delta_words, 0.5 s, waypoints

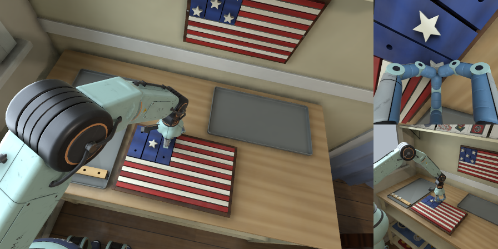R 13 774 345, 1 100 1, 23 -1 97, 3, tips 0 -8 129, 11 7 129, -6 5 129. Base. Camera 1647, 9 88 46, 99 -10 0

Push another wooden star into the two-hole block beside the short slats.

R left 1 up 6 near 1 tipaway 0 close 3t500504499i493496497m508494496 B500500500
